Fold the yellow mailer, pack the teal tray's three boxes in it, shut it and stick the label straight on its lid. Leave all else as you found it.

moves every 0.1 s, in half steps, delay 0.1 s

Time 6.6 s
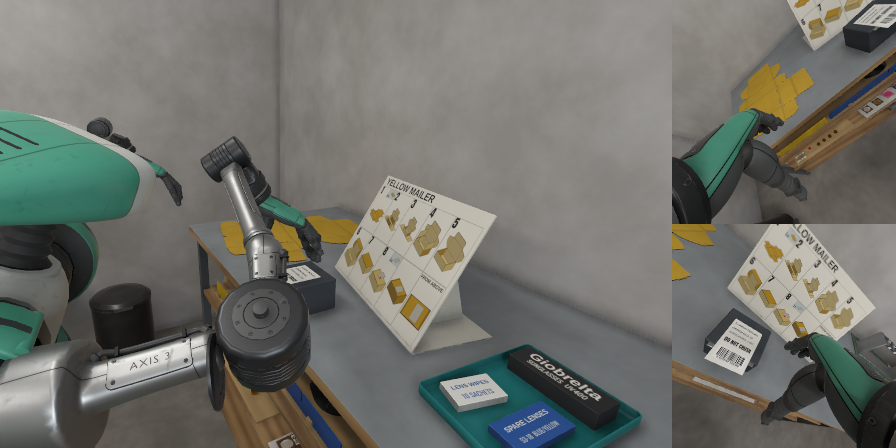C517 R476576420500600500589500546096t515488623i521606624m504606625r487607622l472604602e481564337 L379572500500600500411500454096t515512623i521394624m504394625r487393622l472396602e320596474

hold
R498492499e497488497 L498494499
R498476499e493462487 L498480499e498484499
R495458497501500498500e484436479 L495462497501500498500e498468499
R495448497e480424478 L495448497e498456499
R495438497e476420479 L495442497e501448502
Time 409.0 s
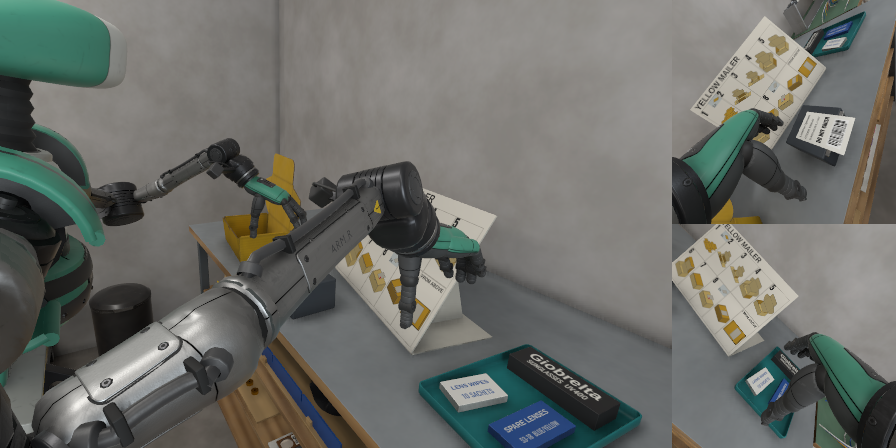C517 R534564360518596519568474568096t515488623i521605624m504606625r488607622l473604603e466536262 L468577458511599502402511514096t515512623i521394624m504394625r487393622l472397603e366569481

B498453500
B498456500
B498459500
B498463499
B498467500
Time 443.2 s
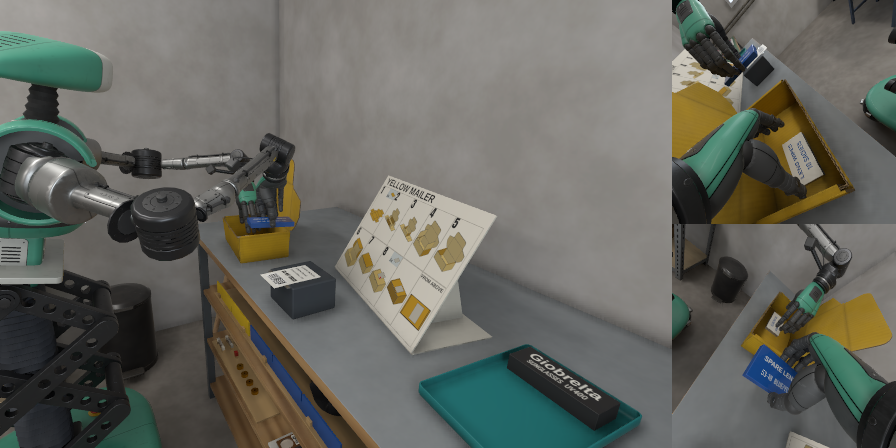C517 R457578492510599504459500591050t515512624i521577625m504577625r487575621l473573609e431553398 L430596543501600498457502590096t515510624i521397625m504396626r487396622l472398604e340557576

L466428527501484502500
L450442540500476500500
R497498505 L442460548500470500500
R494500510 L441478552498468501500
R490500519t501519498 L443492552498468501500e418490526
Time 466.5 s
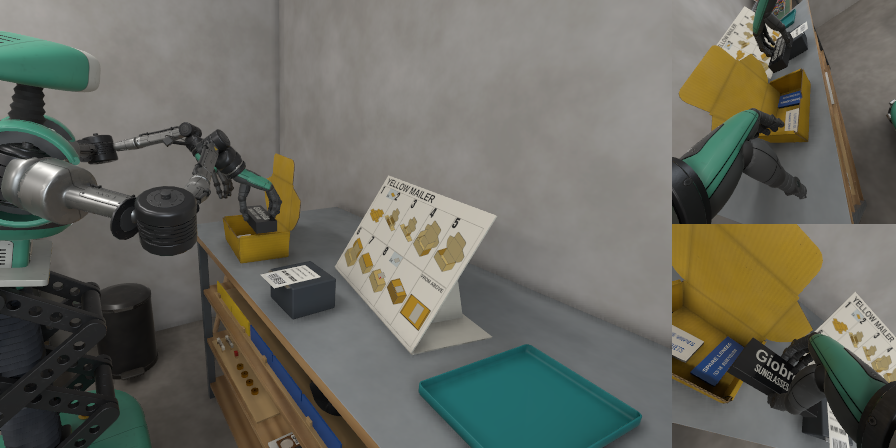C517 R449577500505600503589495545050t515511624i521576625m504576625r487577621l473572609e428554405 L397578564502600499418502557096t515510624i521397625m504396626r487396622l472399604e297548585

R493500514 L501486504500496500500
R490500523 L502476508500494500500
R487500530t501521497m500492498 L503470512499492498500
R483500539500502500500 L502462514499488498500
R482500548 L502456516499486498500
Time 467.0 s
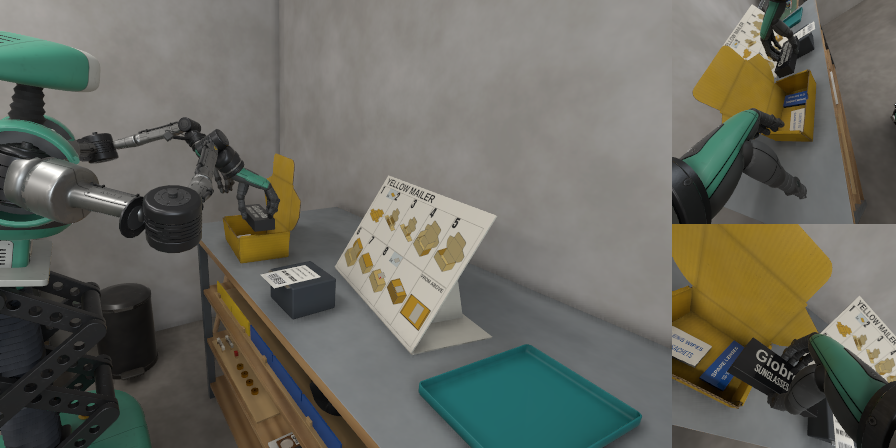C517 R447577505504600503589495545050t515511624i521576625m504576625r487577621l473572609e429555410 L398573566502600499415503552096t515510624i521397625m504396626r487396622l472399604e297547585

R480502557 L506452517499484498500
R479506561 L510452516498484501500
R478510566499502498500 L516454512500484500500
R478512568e495496569 L517456510499482498500
R481514569500502500500 L517458508499482498500
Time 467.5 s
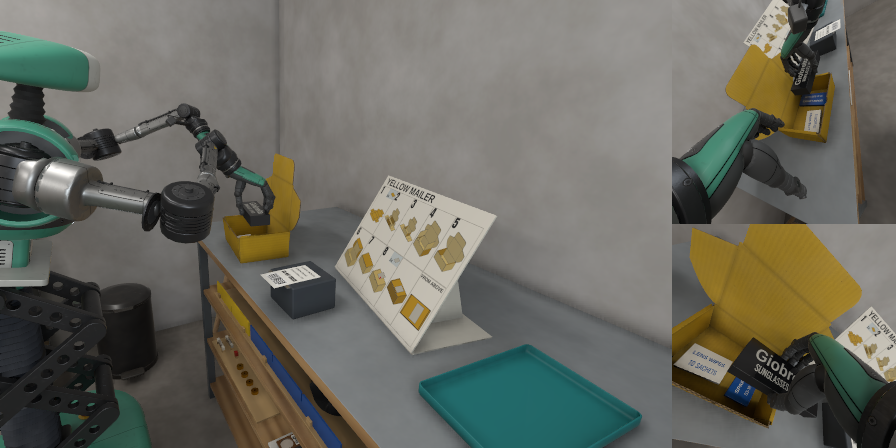C517 R441579521505600502590495543050t515511624i521576625m504576625r487577621l473572609e429556426 L400561570503600499408503540096t515510624i521397625m504396626r487396622l472399604e299544585

R484518566 L517458508499482498500
R485528562 L519460508499482498500
R485540553 L519460508499482498500e516480498
R490554534 L520462505501482498500
R495564512 L521462503501484498500
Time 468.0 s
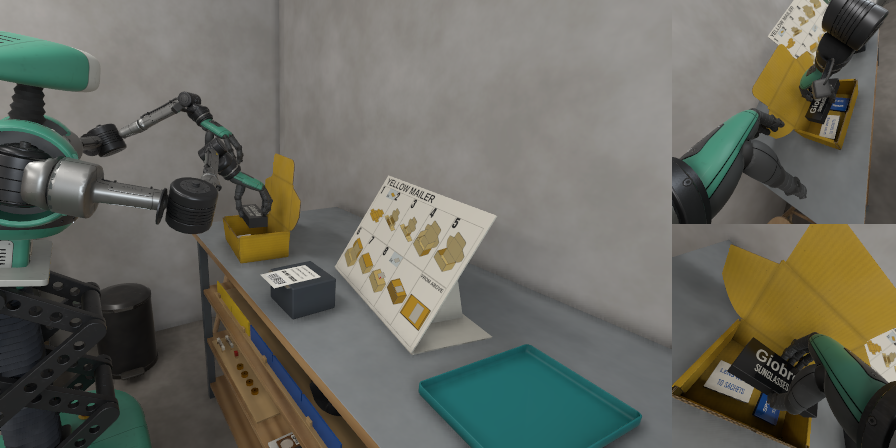C517 R437587537504600502590495543050t515511624i521576625m504576625r487577621l473572609e425557441 L405551572505600498403505524096t515510624i521397625m504396626r487396622l472399604e304540585

R498566499 L523466502499484498500
R499556498 L524466504499482498500
R499544498 L521470503499484498500
R499536498 L518476499499488498500
R499528498e501506496 L514484498502490499500
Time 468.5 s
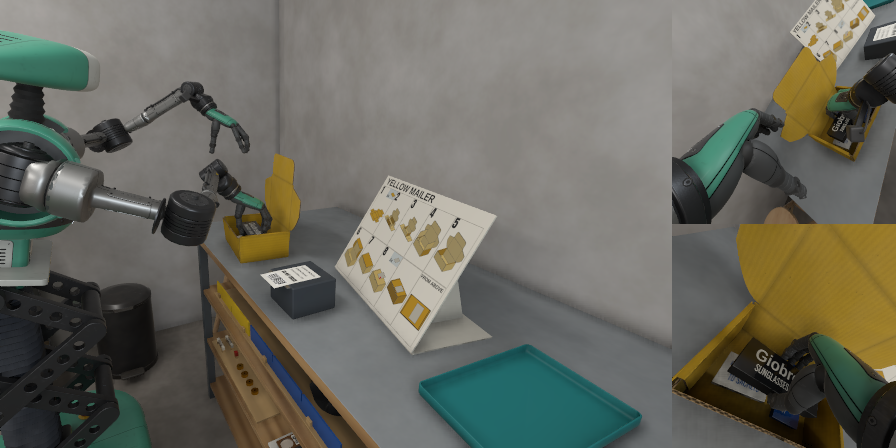C517 R437602537505600502590495543050t515511624i521576625m504576625r487577621l473572609e423564441 L411542573507600499401507509096t515510624i521397625m504396626r487396622l472399604e310536584

R499518498 L510488499502492499500
R500506500
L502496499
hold
hold
R499500498t500516498i500491499m500494498 Lt500496500i500501500m500502499r500503500l500503502
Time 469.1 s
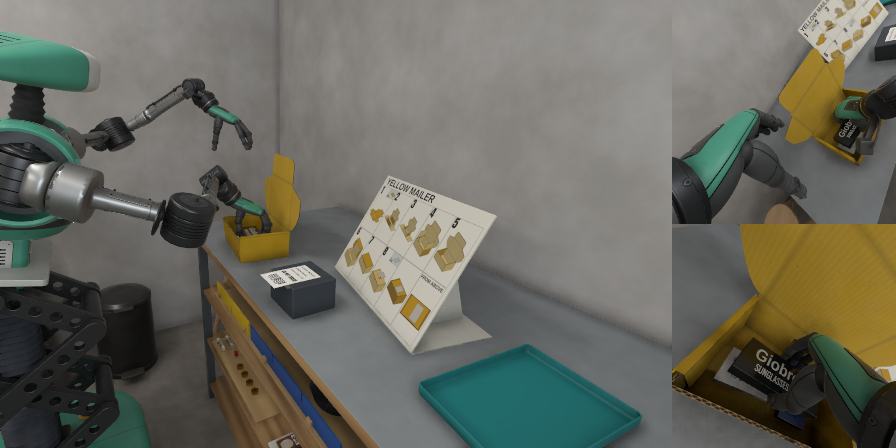C517 R437605537505600502590495543050t515511624i521576625m504576625r487577621l473572609e423565440 L413540573507600500400507505096t515510624i521397625m504396626r487396622l472399604e313534583

R499502498t500505500i500497500m500498500r500499500 Lt500490500i500507500m500507499r500508500l500507503
Rt500499500i500501500m500501500r500501500l500501500 Lt500487501i500510500m500511500r500512500l500510504
R500498500t500499500i500501500m500501500r500502500l500502500 Lt500487500i500508499m500513500r500512500
R498488501t500499500i500502500m500502500r500503500l500503500 Lt500489500i500509499m500513500r500512500l500508502
R498478501t500498500i500502500m500502500r500503500l500503500 Lt500496500i500509500m500506500r500505500l500506501
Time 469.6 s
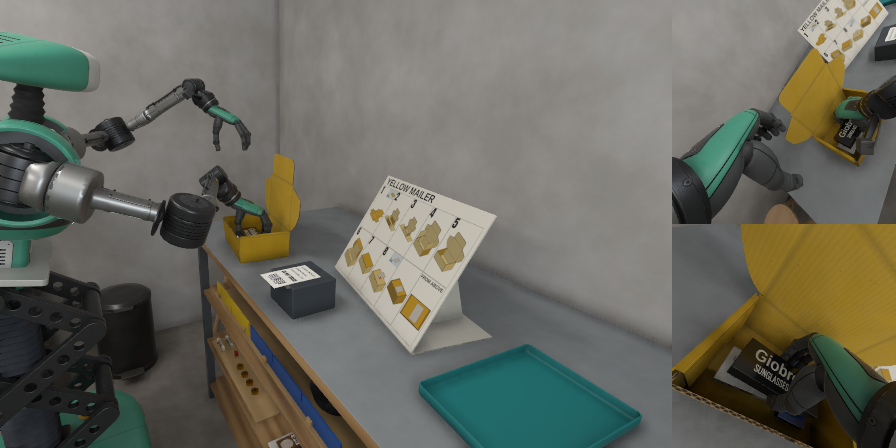C517 R437605537505600502590495543054t515509625i521578625m504577625r487578621l473572609e423565440 L413540573507600500400507505074t515497625i521408626m504407625r488408622l472408608e313534583

R498462501t500495500i500507500m500507500r500507500l500507500 Lt500496500i500505500m500505500r500505500
R499452498t500491500i500512500m500512500r500512500l500514500 Lt500499500i500501500m500501500
R498438499t500492500i500513500m500513500r500513500l500516499 Lt500493500i500502500m500502500
R497430495t500496500 Lt500499500i500501500
R494428485493500496500l500506498e509462504 Lt500493500i500505500m500503500
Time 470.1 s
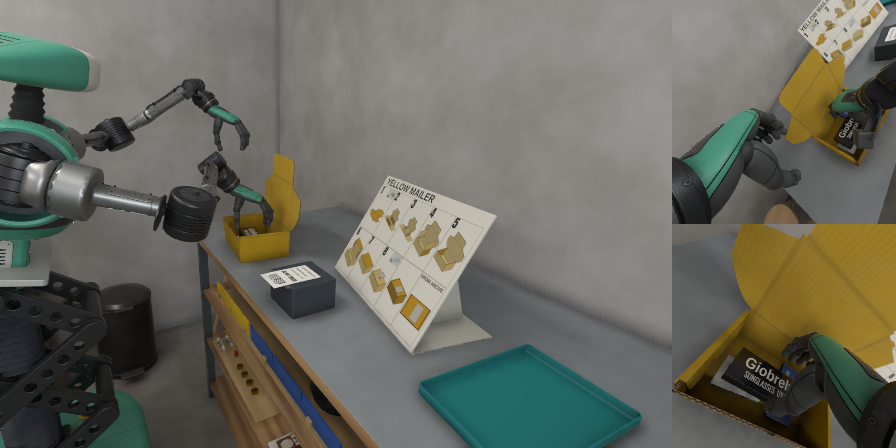C517 R437593537505600502590495543076t515500625i521591626m504591626r487592622l473590609e424561441 L413540573507600500400507505057t515488624i521416625m504416625r488416622l473414609e313534583

R492436471487500491500l499503499 Lt500502500i500501500m500501500
R496450453479498485500
R505466439475498482500
R514478428470498481500
R519482423470500481500
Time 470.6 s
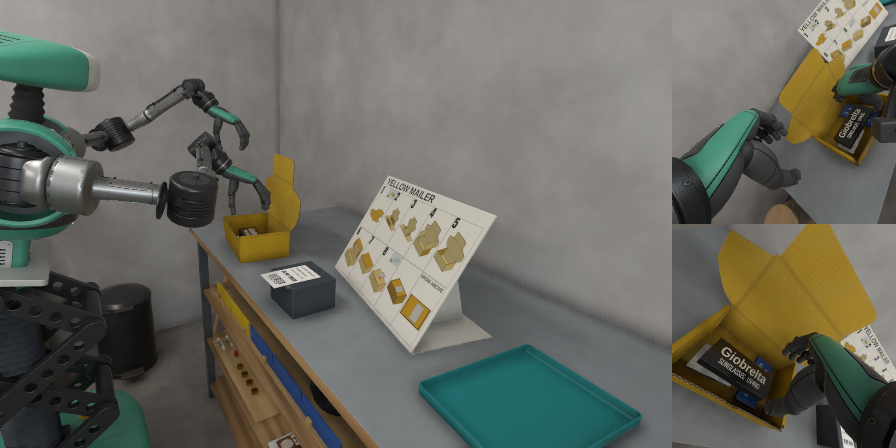C517 R437580525516598487589491545078t515500625i521593626m504593625r487594621l472595607e427553440 L413540573507600500400507505057t515489624i521417625m504417625r488416622l472414609e313534583

R521486430470500479500
R519490445475500482500e509476477
R517494461496504491500
R515492469517506502500
R515492471529508507500
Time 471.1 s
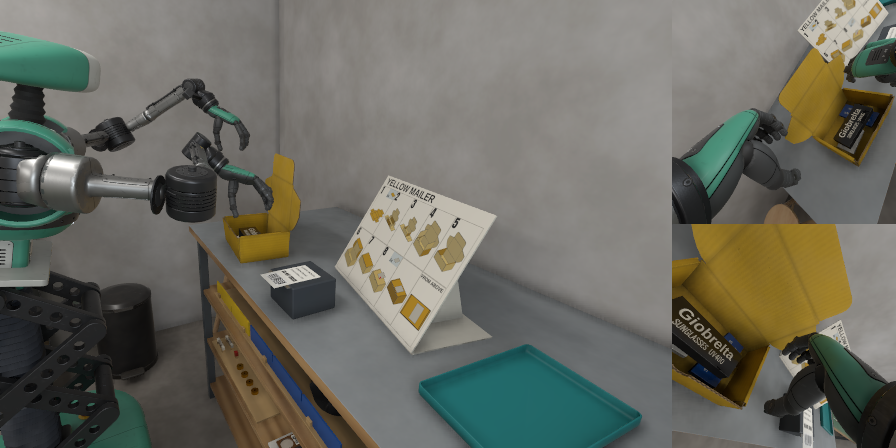C517 R442577510529592473588486545078t515500625i521593626m504593625r487594621l472594607e429548432 L413540573507600500400507505057t515489624i521417625m504417625r488416622l472414609e313535583

R516490473531510508500
R514492476532510510500
R513494478532510510500 L501500502
R513496480531510508500 L507500504500498500500
R515494479533510508500 L517502508501494502500
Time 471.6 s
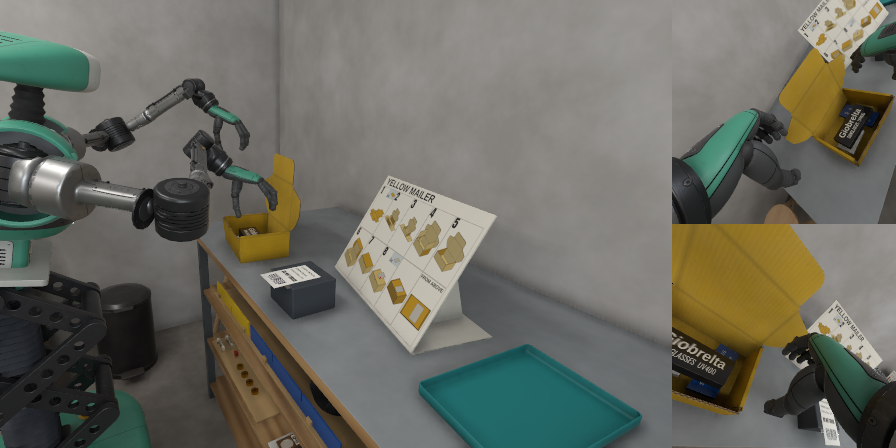C517 R446575505519598498593482533078t515500625i521593626m504593625r487594621l472594607e430552417 L413540573507600500400507505057t515489624i521417625m504417625r488416622l472414609e313535583

R515494479533510508500 L528502511501490502500e521488493
R514496482531510508500 L539502515499488502500
R512496484531510508500 L551504520499484502500
R513500486531510508500 L558510524501478504500
R513498488533508508500 L562510523501476504500
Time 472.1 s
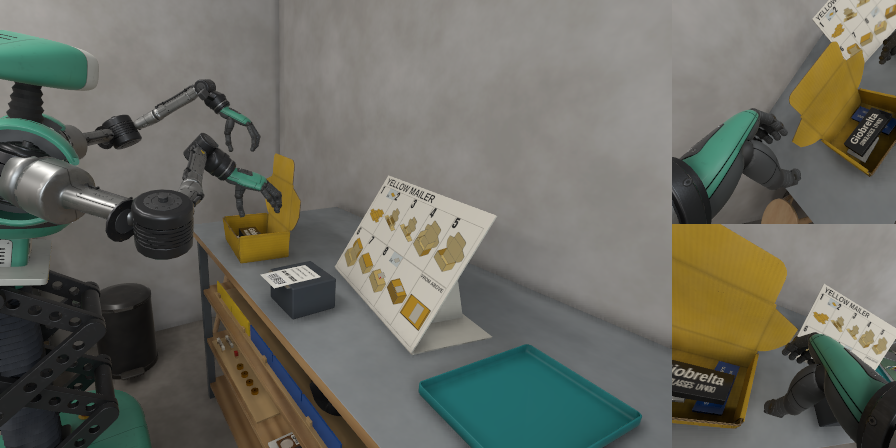C517 R449574501513596525597482519078t515500625i521593626m504593625r487594621l472594607e427555404 L423541577505600499400505494057t515489624i521417625m504417625r488416622l472414609e320532581

R513498488533508508500 L559510520501476504500
R513498486531510508500 L551510514501476502500
R513498486531510508500 L545510507501476502500
R513500488531510508500e485498456 L542514495501478504500
R514502492533510508500 L541516483500480506500e542486471
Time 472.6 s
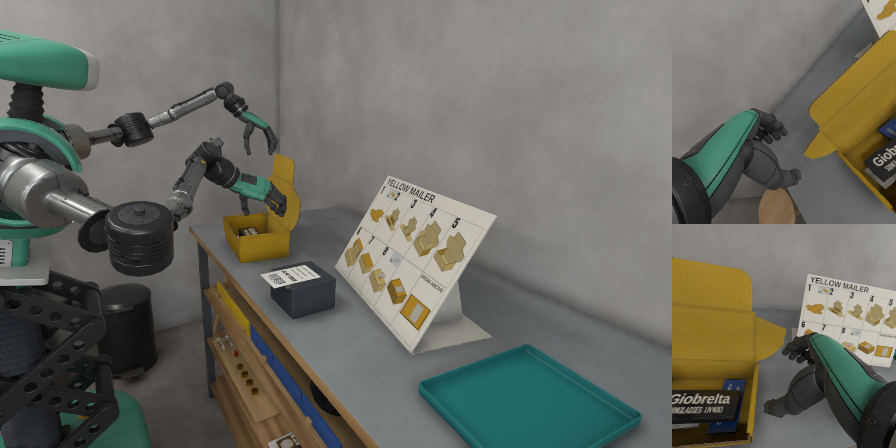C517 R453574499509586550599486506078t515500625i521593626m504593625r487594621l472594607e423558392 L437544581501600499404501473057t515489624i521417625m504417625r488416622l472414609e334529574

R517500494533510508500 L541518469500484506500
R515498494533508508500 L540516456499488504500
R514500492531508508500 L538516447499492504500
R514502492531510508500 L537514445499494504500
R517502494531510508500 L537514443499494504500
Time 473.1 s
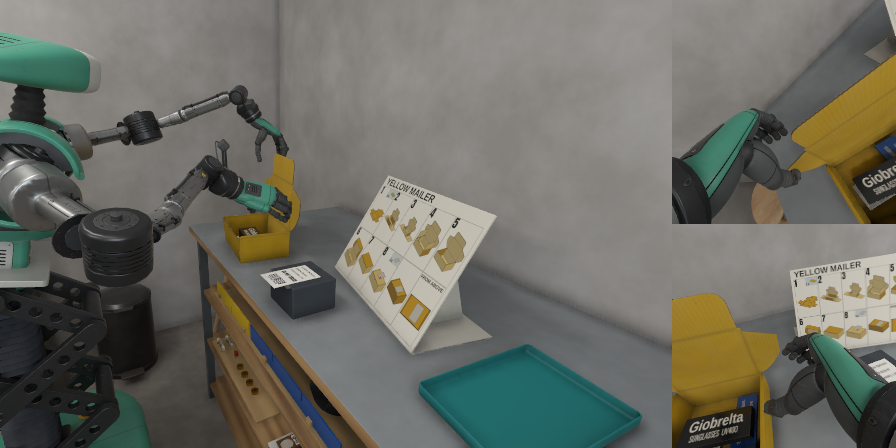C517 R456573499508571570600493496078t515500625i521593626m504593625r487594621l472594607e418558382 L446549573496600498407495462057t515489624i521417625m504417625r488416622l472414609e345527566

R517504495533508508500 L537516443497494505500
R524504498534504504500 L534516441499494502500
R531504500533500500500 L532516440499496502500
R538504504534498497500 L528516441
R542506510534498497500 L528514439
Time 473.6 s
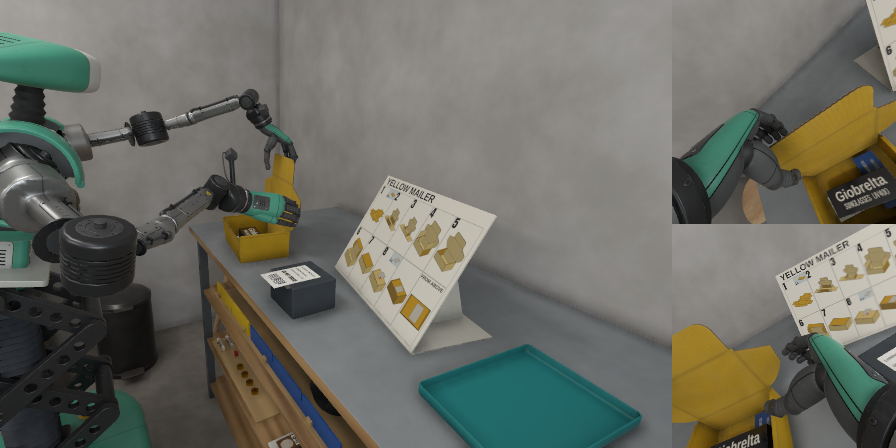C517 R463573499509545589599500490078t515500625i521593626m504593625r487594621l472594607e414559377 L456553556492600496410491458057t515489624i521417625m504417625r488416622l472414609e355527554

R539506515530498496500e497526511 L525512438e521496463
R530506519522498498500 L523512438
R514504529512498499500 L519510447
R500504539 L518512456e515496469
R494500539 L512508468
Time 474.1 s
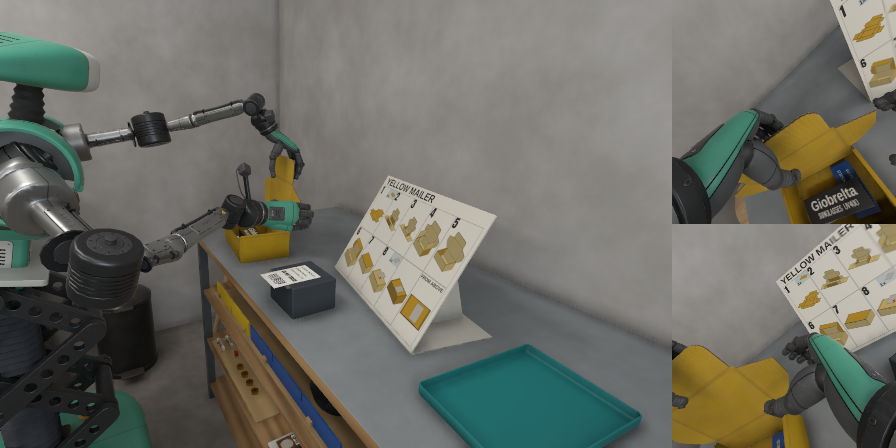C517 R470574505507526596600500493078t515500625i521593626m504593625r487594621l472594607e414566380 L462557541492600496410491458057t515489624i521417625m504417625r488416622l472414609e361527544

R493500531 L509504477
R496496516 L503500487
R497498505
hold
hold
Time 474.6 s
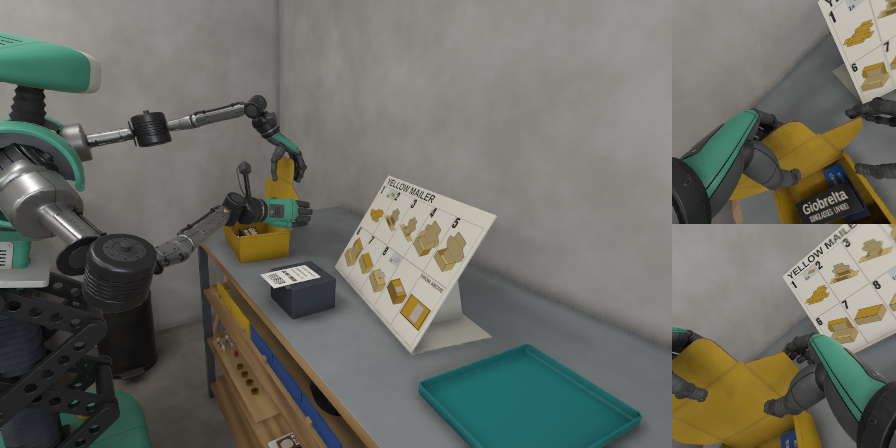C517 R469574510507527596600500492078t515500625i521593626m504593625r487594621l472594607e416570386 L464558537492600496410491458057t515489624i521417625m504417625r488416622l472414609e363526541

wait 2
L500500500
L500506500
L500510500
L498512501
L498510501
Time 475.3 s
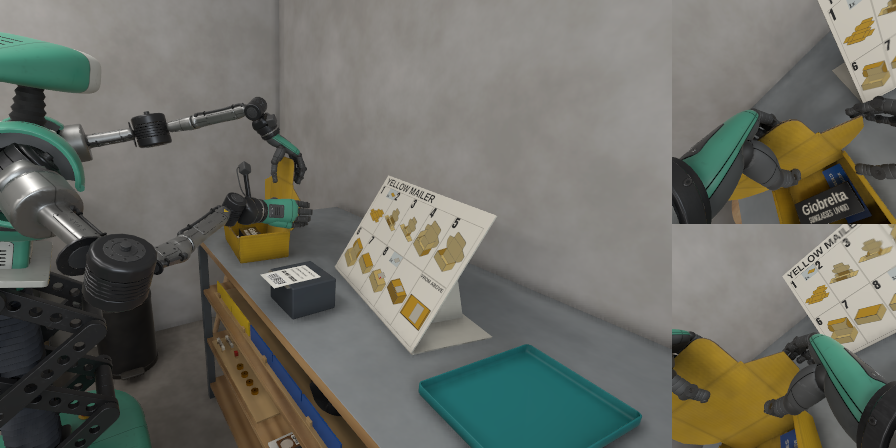C517 R469574510507527596600500492078t515500625i521593626m504593625r487594621l472594607e416570386 L464559537492600496410491458057t515489624i521417625m504417625r488416622l472414609e363527541

hold
hold
hold
Lt500495500i500505500m500505500r500505500l500505500
hold
Li500505500m500505500r500505500l500505500
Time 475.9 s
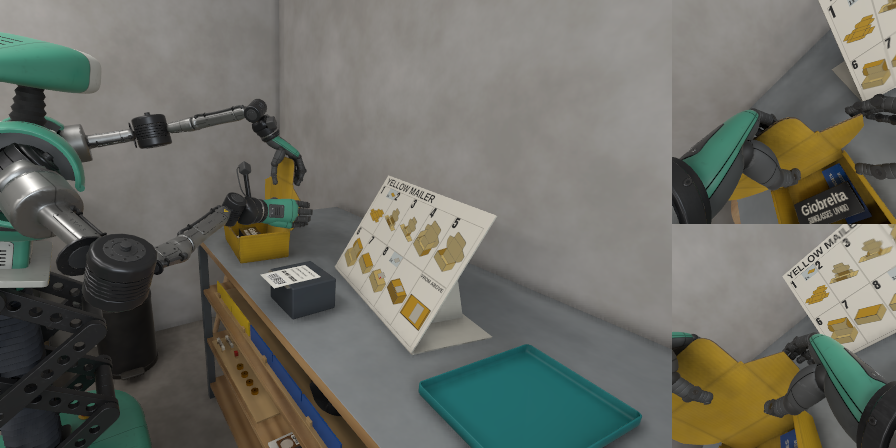C517 R469574510508527596600500492078t515500625i521593626m504593625r487594621l472594607e416570386 L464561537492600496410491458053t515487624i521420625m504419625r488419622l473417609e363528542

Lt500496500i500505500m500505500r500505500l500505500
Lt500496500i500505500m500505500r500505500l500505500
Lt500496500i500505500m500505500r500505500l500505500
Lt500496500i500505500m500505500r500505500l500505500
Lt500496500i500505500m500505500r500505500l500505500
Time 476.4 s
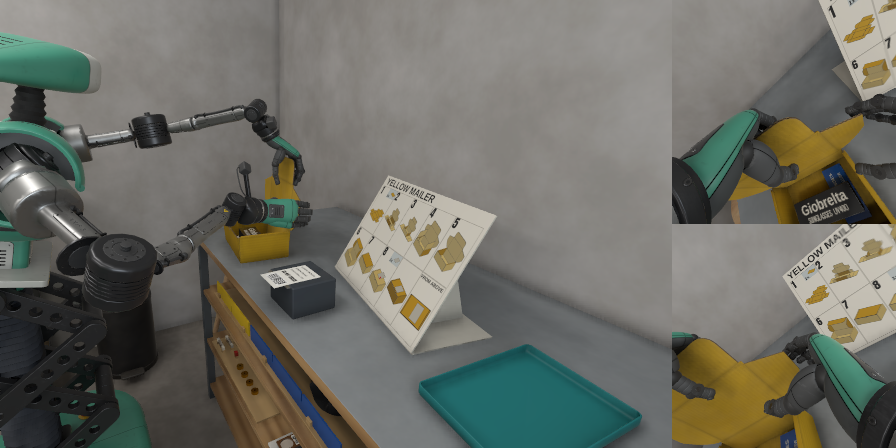C517 R469574510508527596600500492078t515500625i521593626m504593625r487594621l472594607e416570386 L464561537492600496410491458040t515482625i521427625m504426625r488426622l473424609e363528542

Lt500496500i500505500m500505500r500505500l500505500
Lt500495500i500505500m500505500r500505500l500505500
Lt499495500i500505500m500505500r500505500l500505500
Lt499495500i500505500m500505500r500505500l500505500
Lt500495500i500505500m500505500r500505500l500505500
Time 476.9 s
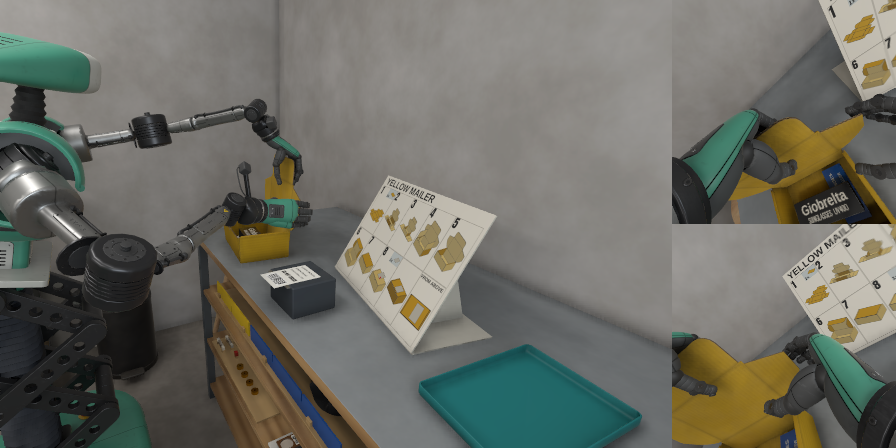C517 R469574510507527596600500492078t515500625i521593626m504593625r487594621l472594607e416570386 L464561537492600496410491458026t515475625i521434625m504434625r488433622l472432609e363528542

Lt500495500i500505500m500505500r500505500l500505500
Lt500495500i500506500m500505500r500505500l500505500
Lt500495500i500506500m500505500r500505500l500505500
Lt500495500i500506500m500505500r500505500l500505500
Lt500495500i500506500m500505500r500505500l500505500
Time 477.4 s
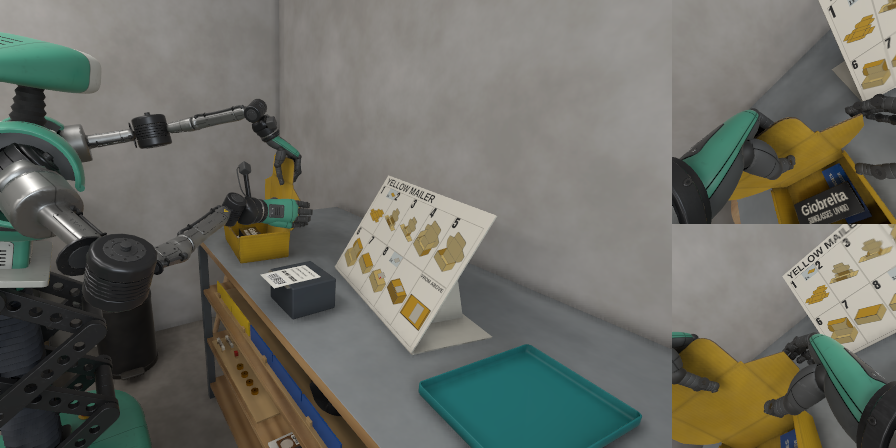C517 R469574510507527596600500492078t515500625i521593626m504593625r487594621l472594607e416570386 L464561537492600496410491458009t515467625i521444626m504443625r488442622l472441609e363528542

Lt500495500i500505500m500505500r500505500l500505500
Lt500494500m500505500r500505500
Lt500496500
Lt501485494i499510496m500503497r500506500l500505500
Lt503471486i498517492m500506495r501504498
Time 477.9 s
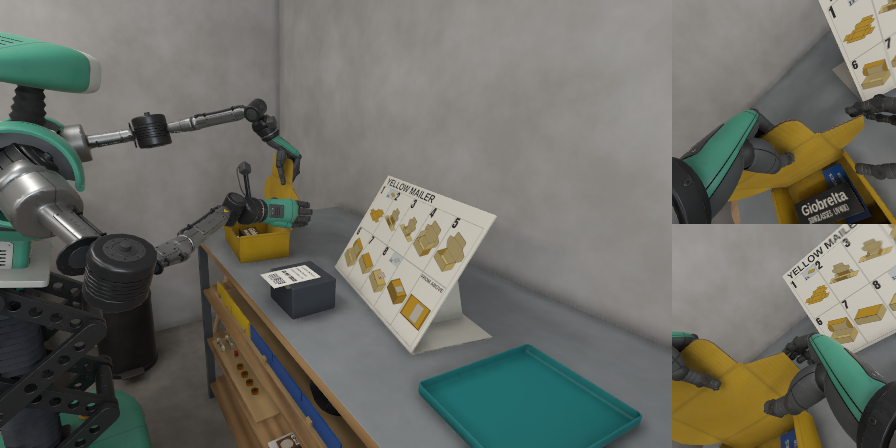C517 R469574510508527596600500492078t515500625i521593626m504593625r487594621l472594607e416570386 L464560537492600496410491458000t515463625i521448626m504448626r487448622l472447609e363528542

Lt505462478i498522489m500509494r501507497
Lr501507497l501502499
L499498498t504462479r501505497l501502499
Li496522489r501506497
Li497524488
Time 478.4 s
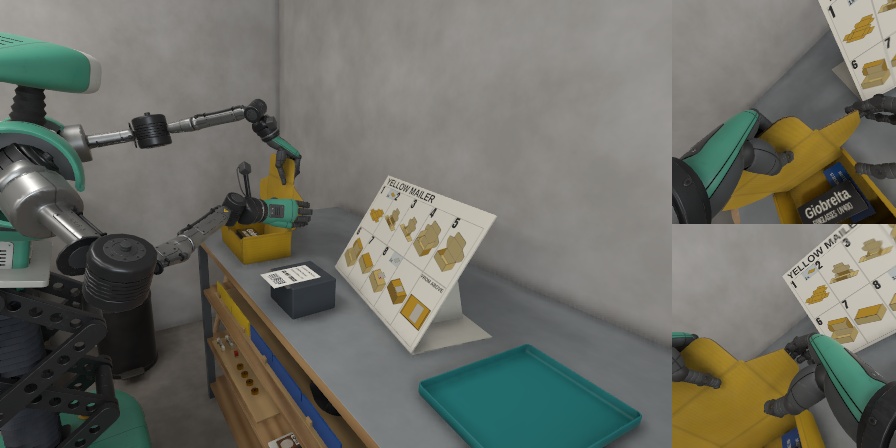C517 R469574510507527596600500492078t515500625i521593626m504593625r487594621l472594607e416570386 L464561537492600496410491458000t516461624i521449626m503449624r488451622l473451609e363528542

hold
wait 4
R495498495502496499500 L500500500
R490496492502492499500 L500504500
R485496489
R481496490500500500500 L498502499
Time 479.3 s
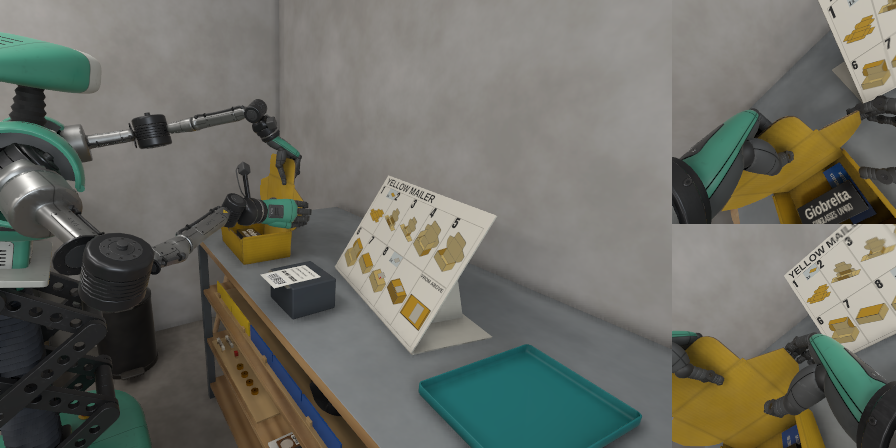C517 R468574509505526596600500495078t515500625i521594625m504593625r487594621l472594607e415569384 L464561537492600496410491458000t516461624i522449626m503449624r487451622l473451609e363528542

R476496494500504500500
R474496496498506501500
R470496497500508500500
R467494498500510500500i500498500
R466494503500510500500e495506503 Lm502507497l500501500
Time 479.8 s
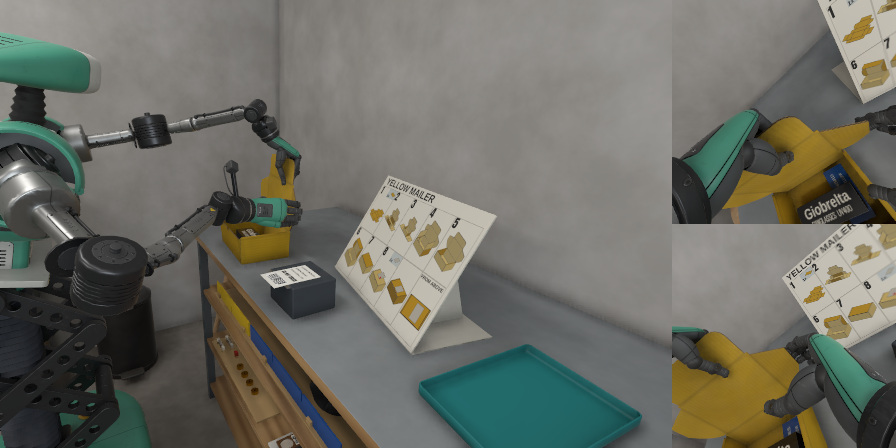C517 R462573507509526596600500490080t515500625i521595625m504594625r487594621l472594607e414570382 L464561537492600496410491458000t515461624i521449626m503449624r487451622l473451609e363528542

R467496507500508500500i500497500
R465496509500508500500
R466500511500510500500
R469500514500508500500
R475500515500508500500i500497501 Lt504463479m499506497l500502499
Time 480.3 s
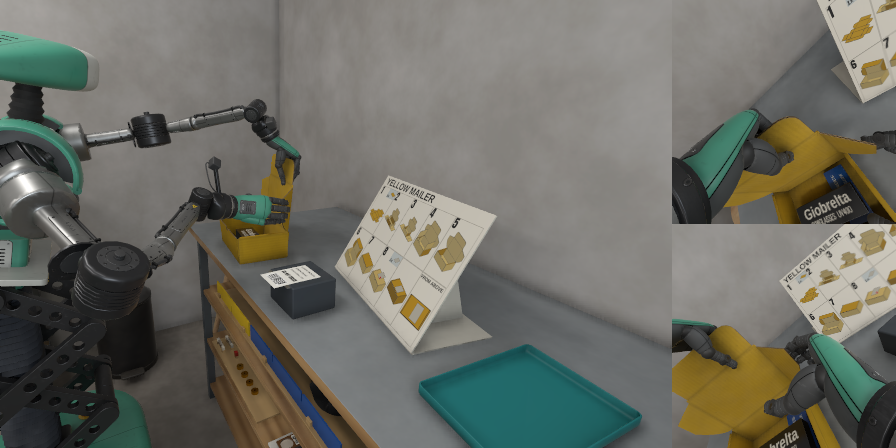C517 R454572509518526595598500481079t515500625i521595625m504594625r487594621l472594607e413573385 L464561537492600496409491459000t515461624i521449626m505449624r487450622l472451609e363527542

R479500514i500496501
R485500512500504500500 L500502500
R492500508
hold
Ri500496501 Lr502506497l502502499
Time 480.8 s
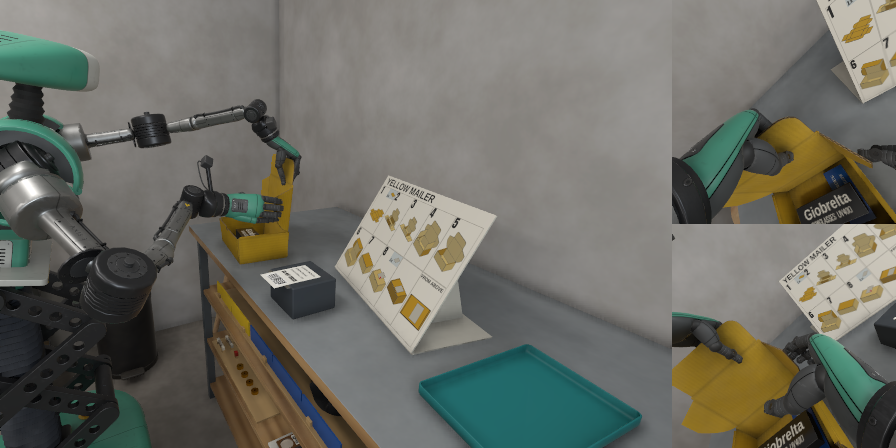C517 R450572511522526594597500477079t515500625i521594625m504593625r487594621l472594607e413577389 L464561537492600496409491459000t515461624i521449626m504449624r487450622l472451609e363527542

hold
Ri500496500
hold
hold
hold
R493500506i500498500
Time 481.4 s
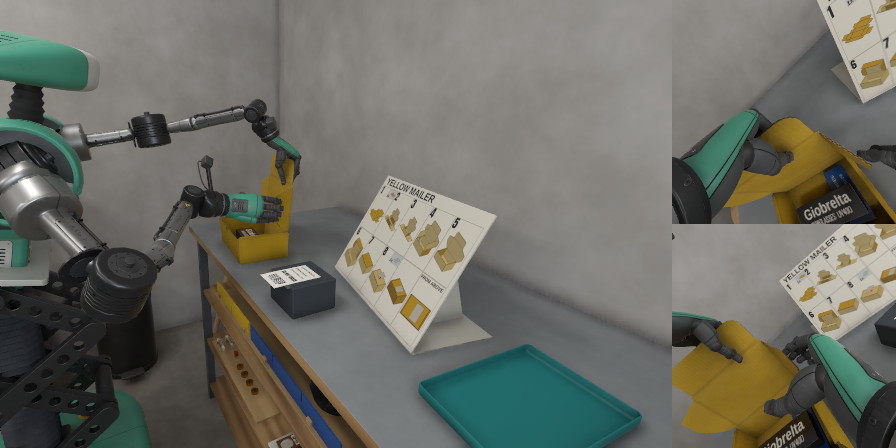C517 R450572511522526594597500478078t515500625i521592625m504593625r487594621l472594607e413577390 L464561537492600496409491459000t515461624i521449626m504449624r488450622l472451609e363527542

R487500512500502500500
R482500519500504500500
R479500524500506500500
R480500528500508500500e505522542
R481502532500508500500
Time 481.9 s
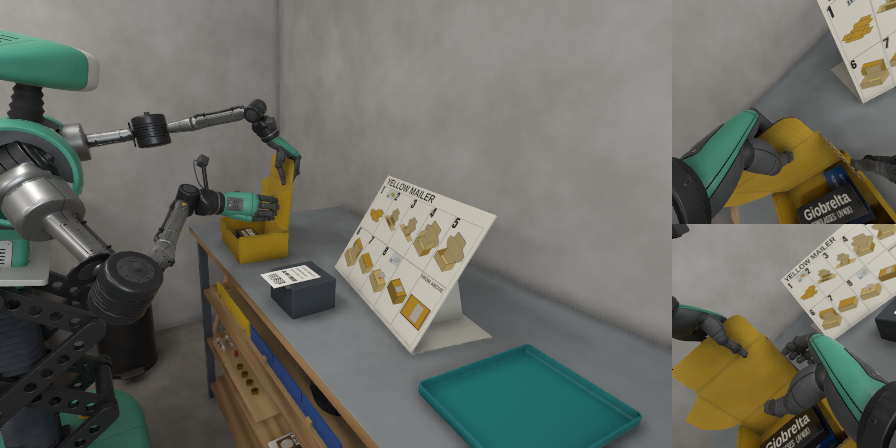C517 R447572515525526593597500474079t515500625i521593625m504593625r487594621l472594607e413581394 L464561537492600496409491459000t515461624i521449626m504449624r488450622l472451609e363527542

R486502535500508500500
R491502537500506500500i499497501
R496500538500506500500
R497500538500508500500
R500502533500508500500
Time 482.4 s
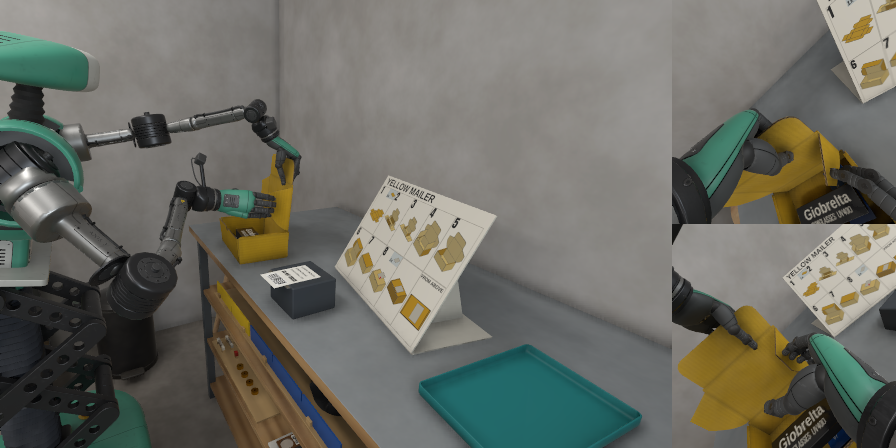C517 R444572523530526592595500468078t515500625i521593626m504593625r487594621l472594607e413586407 L464561537492600496409491458000t515461624i521449626m504449624r488450622l472451609e363528542

R504502530500506500500e502504539
R507502525500506500500
R506502523i501498500
R505500517500504500500
R505500513i501499500
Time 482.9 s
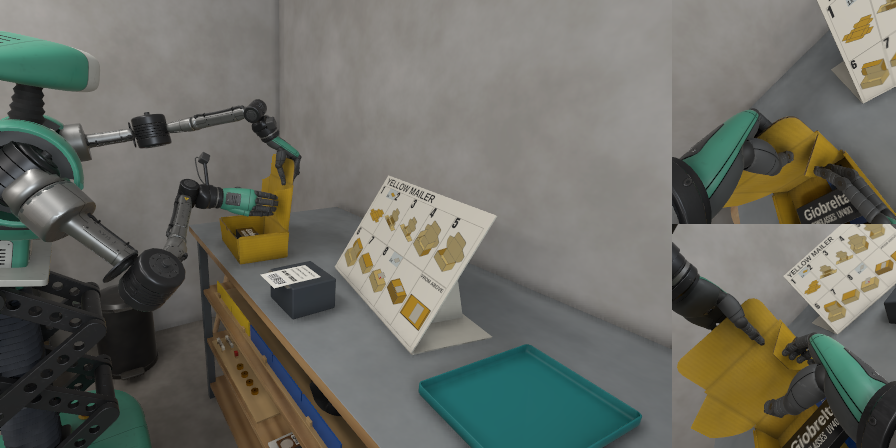C517 R445573531536526590593500463078t515500625i521592626m504593625r487594621l472594607e412588417 L464561537492600496409491459000t515461624i521449626m504449624r488450622l472451609e363528542

R504500507
Ri500501500
hold
Ri500502500 Lt504464480m501505498l502503499
hold
hold
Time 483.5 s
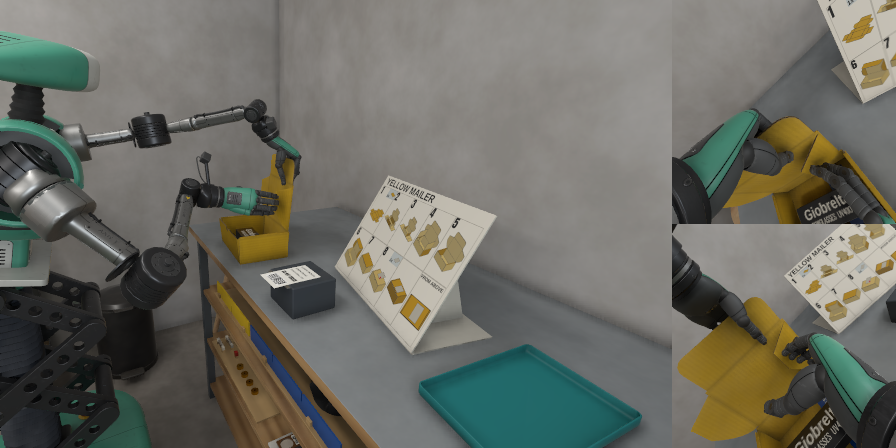C517 R446573532537526589592500462078t515500625i521592626m504593625r487594621l472594607e412589420 L464561537492600496409491458000t515461624i521449626m504449625r488450622l473451609e363528542

R503500505500502500500i500502500
R507500511
R507500513500504500500i501502499
R509500510i501502499
R506500509
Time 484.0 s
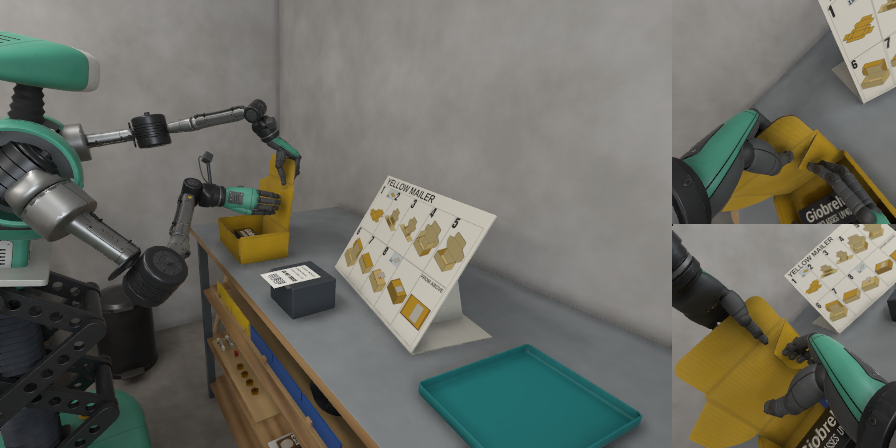C517 R447573534539526588591500460078t515500625i521593625m504593625r487594621l472594607e412589422 L464561537492600496410491458000t515461624i521449626m504449625r488451622l473452609e363528542

R506500507
hold
hold
R499500496
R496500491
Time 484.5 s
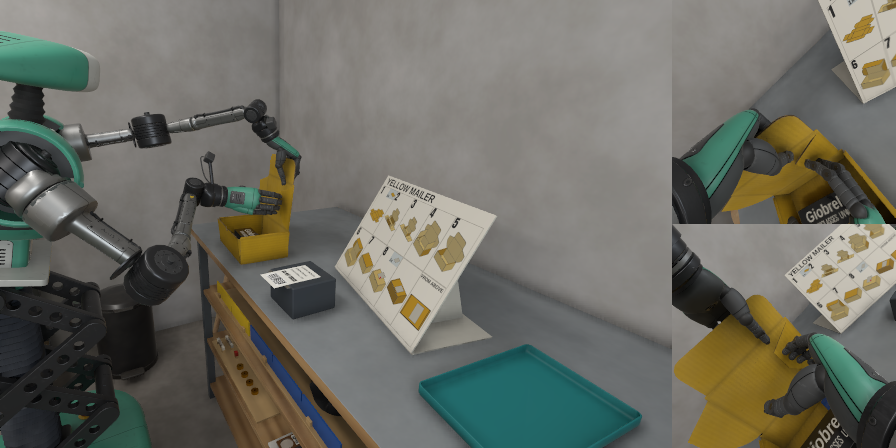C517 R448573535539526588591500459079t515500625i521594625m504593625r487594621l472594607e412589423 L464561537492600496410491458000t515461624i521449626m504449625r488451622l473452609e363528542

R492498484500496500500e505496480
R488498478500494500500
R487498472500492500500
R490498468501492502500i500501501
R493498465500492500500i499500501
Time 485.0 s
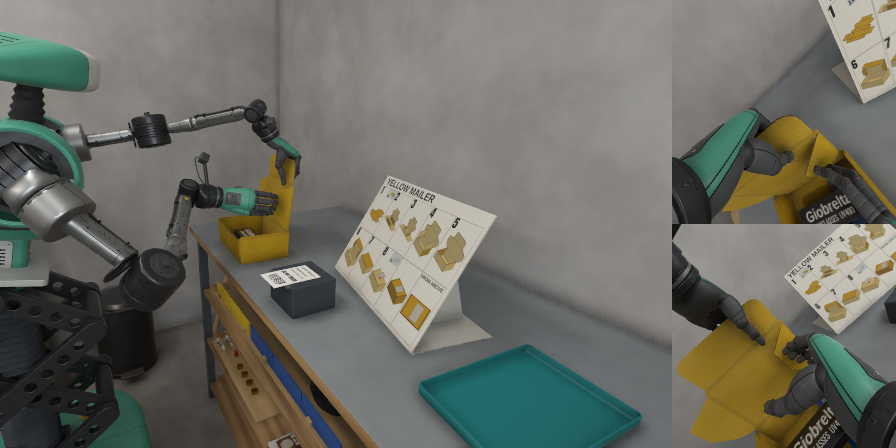C517 R445573530536526590593500463079t515500625i522594625m504593625r487594621l472594607e412588418 L464561537492600496410491458000t515461624i521449626m504449625r488451622l473452609e363528542

R497496464500490500500
R500498461498490501500i499499500e505480441
R506498459500490500500i500498500
R511498462500492500500
R516500465500492500500
